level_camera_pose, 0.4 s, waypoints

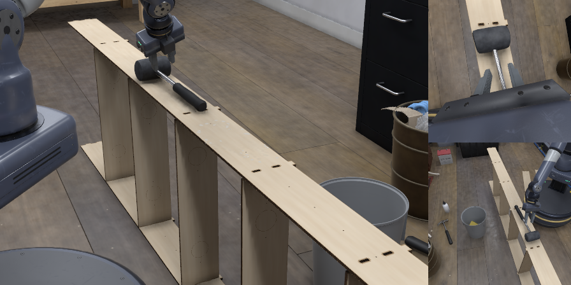R -138 509 1637, -1 84 54, 84 -29 46, 38. Camera 1078, -1 41 91, 100 1 0
R466627659499584554584471546038

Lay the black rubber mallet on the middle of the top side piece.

R464640666499584554583471547038
